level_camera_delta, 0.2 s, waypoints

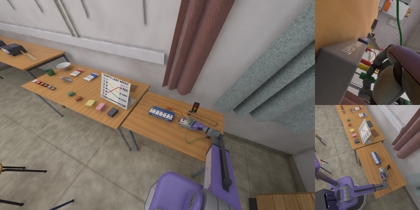R 331 854 546, -13 29 95, -99 -5 -12, 0, tips 18 36 104, 19 58 104, 7 33 78, -8 30 70, -17 31 62. Base. Head 23 49. Camera 927, 0 75 66, 100 0 0

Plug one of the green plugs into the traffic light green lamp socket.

R501501500t500501499i500498498m500500499r500500499l500500500 E500500
